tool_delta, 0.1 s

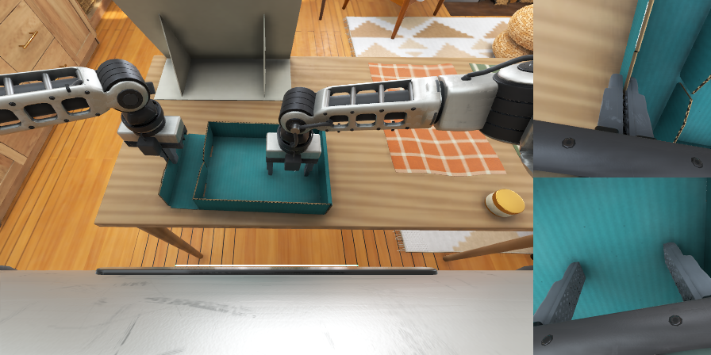R 55 509 281, 0 100 0, 100 0 -3, 79. L -224 466 291, -1 100 0, 100 1 -4, 2. Base. Head 0 63. Camera 524, 0 89 46, 100 0 0

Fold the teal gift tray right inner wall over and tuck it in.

R501501515500500500501 L501503501499500500501 B500500500 E501500
